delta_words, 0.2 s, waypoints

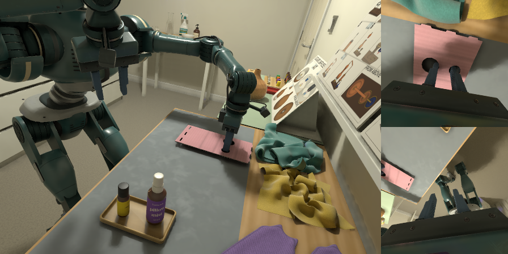R -149 197 496, -1 95 32, -84 16 -51, 41. L 175 390 646, 0 100 0, -33 0 -94, 30. Base. Camera 412, 6 47 88, 99 -14 0

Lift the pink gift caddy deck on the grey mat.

R right 20 down 19 away 13 tipaway 6 cw 8 tipleft 2 close 24 L left 36 up 3 near 37 tipaway 0 close 10
